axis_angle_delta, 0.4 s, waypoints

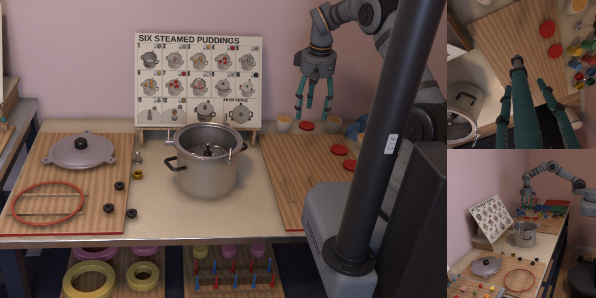R 651 27 195, 4 -5 -100, 36 -93 6, 75. Base. Camera -600 474 864, 83 -12 -54, -10 -99 7

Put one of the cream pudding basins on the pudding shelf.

position: 4.4 -13.4 -3.3; rotation: -0.06 -0.01 1.00 26.8
base: 0.0 0.0 0.0
